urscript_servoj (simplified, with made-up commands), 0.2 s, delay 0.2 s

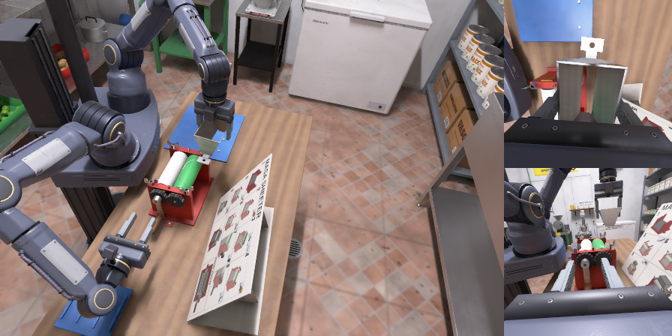R joints -63 -61 -121 86 5 105 50, 190 -445 161, 32 95 0, 95 -32 0, 45. L joints -41 53 19 74 -27 75 -47, 387 -170 237, 0 1 -100, 92 -39 0, 83. Torso joints 548. Base. Camera 377 -960 933, 12 67 -73, 99 -9 8
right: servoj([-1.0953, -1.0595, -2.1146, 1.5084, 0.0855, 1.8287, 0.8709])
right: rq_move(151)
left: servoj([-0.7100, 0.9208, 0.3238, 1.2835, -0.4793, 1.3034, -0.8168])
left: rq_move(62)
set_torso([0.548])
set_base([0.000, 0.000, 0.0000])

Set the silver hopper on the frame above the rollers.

left: servoj([-0.7967, 0.9270, 0.3323, 1.3153, -0.4521, 1.2805, -0.6860])
left: rq_move(75)
